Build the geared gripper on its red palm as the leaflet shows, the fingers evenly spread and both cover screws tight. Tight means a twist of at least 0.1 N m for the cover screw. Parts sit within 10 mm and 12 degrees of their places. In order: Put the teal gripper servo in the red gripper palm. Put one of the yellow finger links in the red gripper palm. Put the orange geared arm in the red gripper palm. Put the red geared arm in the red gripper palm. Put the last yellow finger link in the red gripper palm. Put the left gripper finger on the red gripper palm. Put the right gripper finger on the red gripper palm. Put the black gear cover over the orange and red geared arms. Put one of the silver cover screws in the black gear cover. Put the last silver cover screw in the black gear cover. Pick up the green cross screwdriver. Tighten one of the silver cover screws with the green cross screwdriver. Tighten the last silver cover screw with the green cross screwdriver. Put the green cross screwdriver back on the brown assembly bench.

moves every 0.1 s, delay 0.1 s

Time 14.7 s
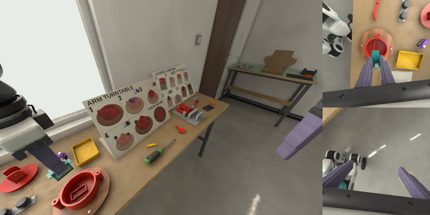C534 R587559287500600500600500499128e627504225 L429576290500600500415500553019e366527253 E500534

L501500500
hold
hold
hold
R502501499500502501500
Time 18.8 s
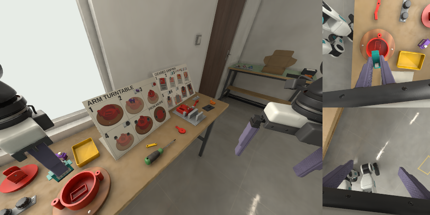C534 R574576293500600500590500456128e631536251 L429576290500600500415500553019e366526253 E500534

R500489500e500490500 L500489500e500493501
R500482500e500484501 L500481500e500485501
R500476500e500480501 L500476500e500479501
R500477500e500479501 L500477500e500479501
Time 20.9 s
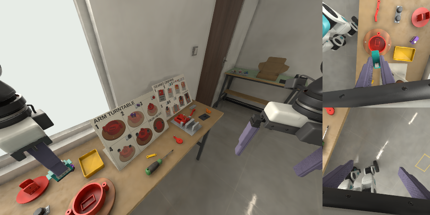C534 R574576293500600500590500456128e631534251 L429576290500600500415500553019e366526253 E500534

R501500499 B500500453
B500500444
L501500500 B500500437
R501500500 B500500431
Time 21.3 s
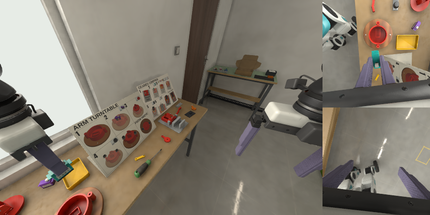C534 R574576292500600500590500456128e631534250 L429576290500600500415500553019e367526253 E500534

B500500427
B500500425
B500500424
B500500425
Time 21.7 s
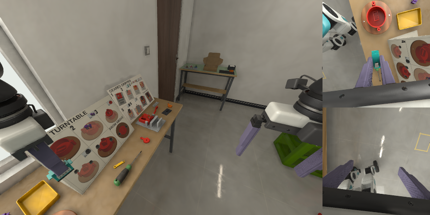C534 R575576292500600500590500456128e631534250 L429576290500600500415500553019e367526253 E500534

B500500428
B500500433
B500500439
B500500446
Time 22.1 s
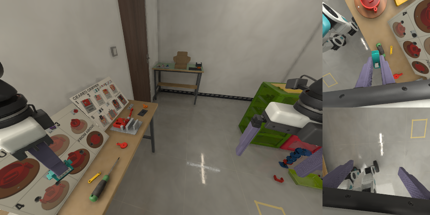C534 R575576292500600500590500456128e631534250 L429576290500600500415500553019e366526253 E500534

B500500455
B500500466
B500500477
R499500500 L499500500 B500500488
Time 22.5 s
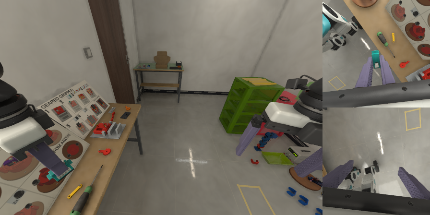C534 R575576292500600500590500456128e631534250 L429576290500600500415500553019e366526253 E500534

R499500501 B502500496
B508500500
B517500500
B527500500
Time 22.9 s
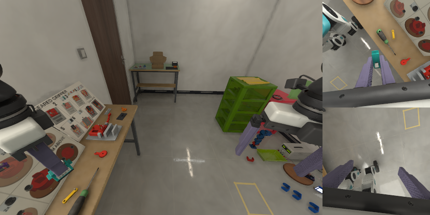C534 R574576293500600500590500456128e631534251 L429576290500600500415500553019e366526254 E500534

B536500499
B543500499
B549500499
B555500499
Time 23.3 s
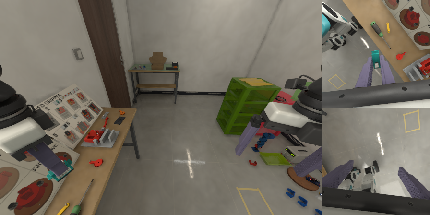C534 R574576293500600500590500456128e631534251 L429576290500600500415500553019e366526253 E500534

B560500499
B564500499
B566500499
B567500499
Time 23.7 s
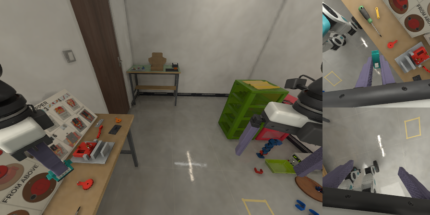C534 R574576293500600500590500456128e631534251 L429576290500600500415500553019e366526253 E500534

B567500499
B566500499
B563500499
B559500499
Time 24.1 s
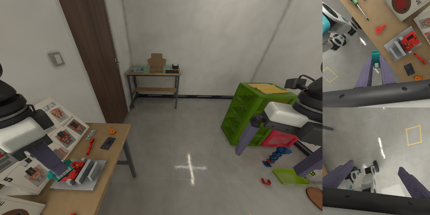C534 R574576293500600500590500456128e631534250 L429576290500600500415500553019e366526253 E500534

B554500499
B548500499
B542500499
B534500500
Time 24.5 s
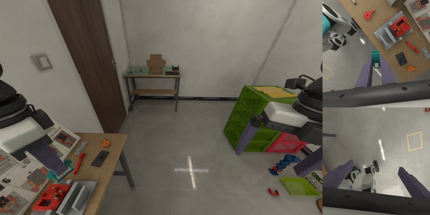C535 R574576293500600500590500456128e631534250 L429576290500600500415500553019e366526253 E500534

B526500500
B517500500
B508500500
B502500504
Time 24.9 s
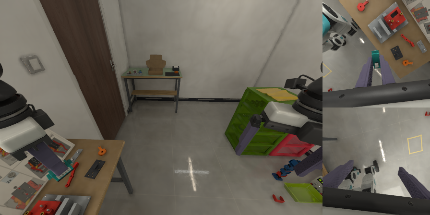C535 R574576293500600500590500456128e631534250 L429576290500600499415500553019e366526253 E500534

B500500513
B502500526
R499500501 L499500500 B504500538
B505500548
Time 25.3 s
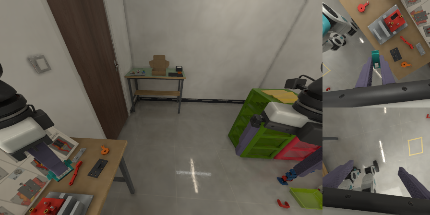C534 R574576293500600500590500456128e631534251 L429576290500600500415500553019e366526253 E500534

L499500499 B506500557
R499499500 B506500564
B506500570
B507501573
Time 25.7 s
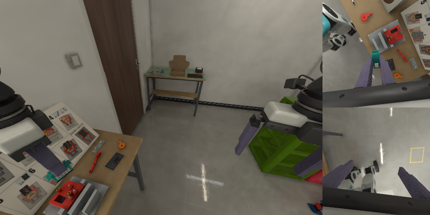C534 R574576293500600500590500456128e631534251 L429576290500600500415500553019e366527253 E500534

B507501574
L499500500 B507500574
B507500571
B506500566
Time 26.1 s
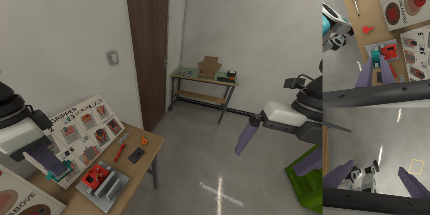C534 R574576293500600500590500456128e631534251 L429576290500600500415500553019e366527252 E500534

B505501559
B505501551
B504500541
L501500501 B503500530
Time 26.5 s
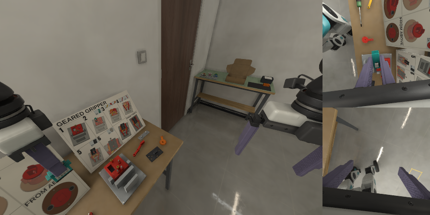C534 R574576293500600500590500456128e631534251 L429576290500600500415500553019e366527253 E500534

B501500518
R501500499 L501499500
L501499500
hold
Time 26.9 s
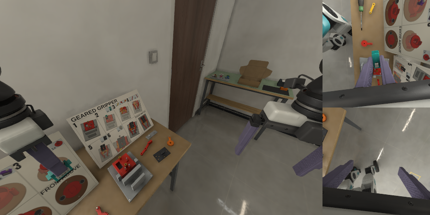C534 R574576293500600500590500456128e631534251 L429576290500600500415500553019e366527253 E500534

hold
hold
hold
L500500500
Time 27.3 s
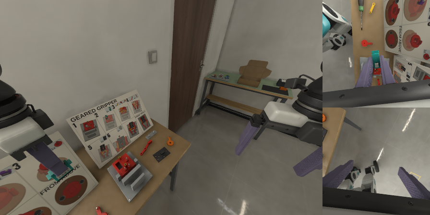C534 R574576293500600500590500456128e631534251 L429576290500600500415500553019e366526253 E500534

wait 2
E504501
E522509
E552522
E582536
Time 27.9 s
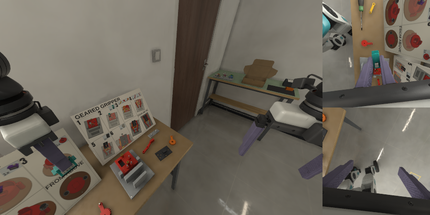C536 R577575289500600500588500452128e632534244 L432575294500600500418500557019e368526260 E503536

E601544
E601543
E581534
E549520
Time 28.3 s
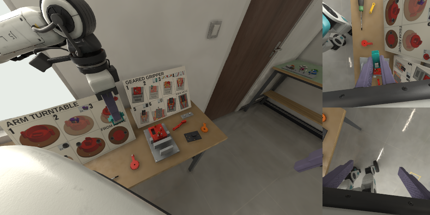C546 R594572254500600500561500420128e626530191 L464572316500600500448500586019e391523312 E527546

hold
hold
hold
hold
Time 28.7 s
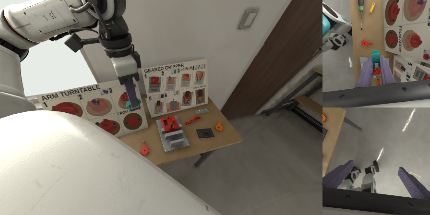C549 R596571243500600500551500414128e620530176 L474571321500600500459500591019e401522325 E534549

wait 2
L504505502500507500500
L508512505500514500500
L512519509500522500500
L516524511500528500500
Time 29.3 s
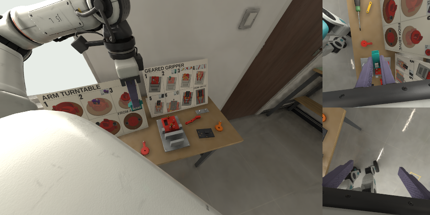C549 R596571243500600500551500414128e620530176 L476574322500600500469500595019e403522326 E534549

L518527512500532499500
L518528513500534499500
L518529514501534499500e516506509
L519529514501534499500e517506509
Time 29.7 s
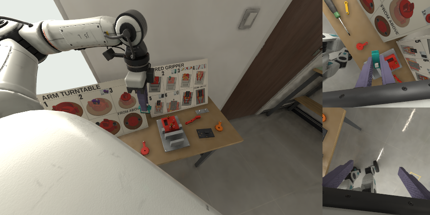C549 R596571243500600500551500414128e620530176 L483585327500600499516501599019e409525330 E534549

L519528513500534499500e518508509
L518529513500534500500e518509509
L518529513501535499500e519509508
L519528513500534499500e517508507
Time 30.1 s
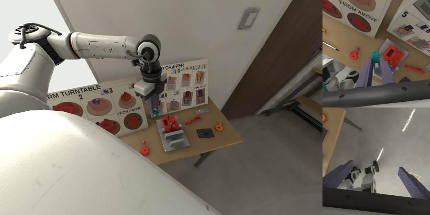C549 R596571243500600500551500414128e620530176 L492599333499600499564501577019e417529334 E534549

L518526512500532499500
L516523511501529499500
L512518508501522499500
L507512506500515500500
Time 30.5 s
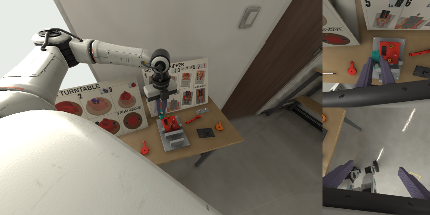C549 R596570243500600500551500414128e620529176 L500609338500600499593500537019e425532337 E534549

L504506503500508500500
hold
hold
hold
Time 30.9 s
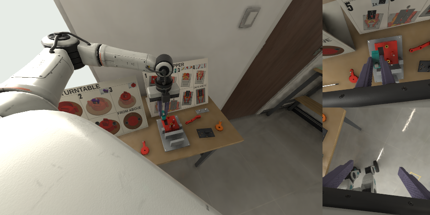C549 R596570243500600500551500414128e620529177 L502613339500600500597500524019e428533338 E534549

L508503501
L515508501
L512515500
L505519500
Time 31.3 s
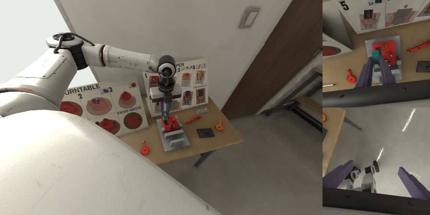C549 R596570243500600500551500414128e620529177 L505615340500600499597500524019e432534339 E534549

L500519500
L499517500
L500510500
hold
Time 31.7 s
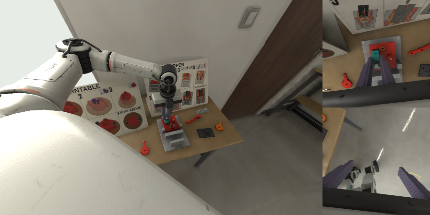C549 R596570243500600500551500414128e620529177 L506623340500600500597500524019e433538339 E534549

hold
hold
L501502500
L501505500
L500506500
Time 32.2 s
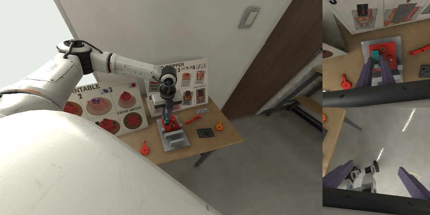C549 R596570243500600500551500414128e620529177 L506624340500600500597500524019e434538339 E534549

L500505500
L500503500
hold
hold
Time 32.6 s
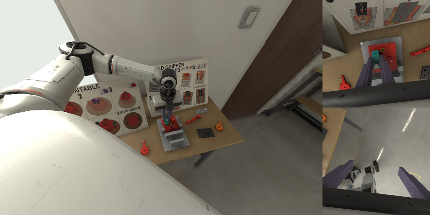C549 R596570243500600500551500414128e620529177 L507626340500600500597500524019e434539339 E534549

L500506500
L500512500
L500514500
L500513499
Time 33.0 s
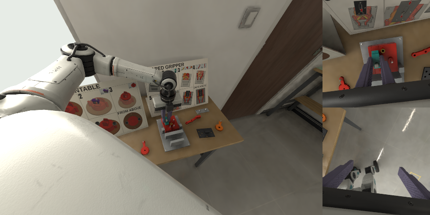C549 R596570243500600500551500414128e620529177 L507629340500600500597500524019e435541339 E534549

L500508499
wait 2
L500501500
L500500500500500500514
L500500500500499500513
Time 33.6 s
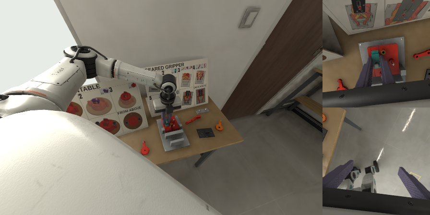C549 R596570243500600500551500414128e620529177 L507632340500600500597500524019e435542339 E534549

hold
hold
hold
hold
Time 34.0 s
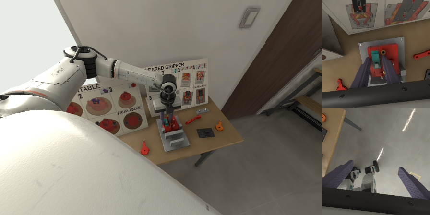C549 R596570243500600500551500414128e620529177 L507632340500600500597500525032e435542339 E534549

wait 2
L500488500e497492500
L499475500e495486500
L495463498500494500500e489482499
L489455496500486500500e483481498
